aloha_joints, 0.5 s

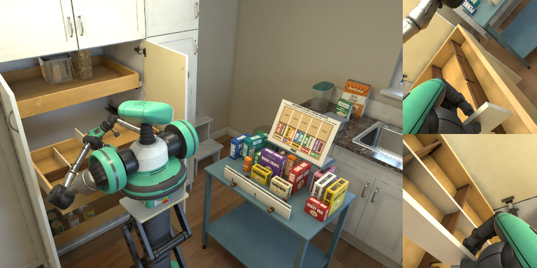R joints 55 14 -41 71 65 -67 -60, 604 0 1051, 36 6 -93, 7 99 9, 4, tips 13 35 124, 24 53 126, 6 55 125, -10 43 56, -22 42 51. L joints 42 31 -46 115 66 -78 -34, 401 0 1049, 21 -1 -98, 2 100 0, 0, tips 17 -37 124, 18 -54 125, 7 -44 63, -10 -42 56, -22 -41 52. Torso joints 379. Base. Camera -1058 688 2153, 62 -60 -50, -68 -74 4
[0.731, 0.547, -0.810, 2.006, 1.145, -1.353, -0.601, 0.00, 0.017, -0.037, 0.124, 0.018, -0.054, 0.125, 0.007, -0.044, 0.063, -0.010, -0.042, 0.056, -0.022, -0.041, 0.052, 0.961, 0.249, -0.717, 1.233, 1.141, -1.165, -1.054, 0.04, 0.013, 0.035, 0.124, 0.024, 0.053, 0.126, 0.006, 0.055, 0.125, -0.010, 0.043, 0.056, -0.022, 0.042, 0.051, 0.379, 0.000, 0.000, 0.000]

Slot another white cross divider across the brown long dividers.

[0.690, 0.570, -0.809, 2.038, 1.119, -1.305, -0.611, 0.00, 0.018, -0.060, 0.114, 0.020, -0.032, 0.114, 0.007, -0.044, 0.063, -0.010, -0.042, 0.056, -0.021, -0.041, 0.052, 0.937, 0.267, -0.738, 1.289, 1.102, -1.158, -1.024, 0.00, 0.020, 0.061, 0.113, 0.020, 0.039, 0.120, 0.005, 0.042, 0.119, -0.010, 0.043, 0.056, -0.021, 0.042, 0.051, 0.379, 0.000, 0.000, 0.000]
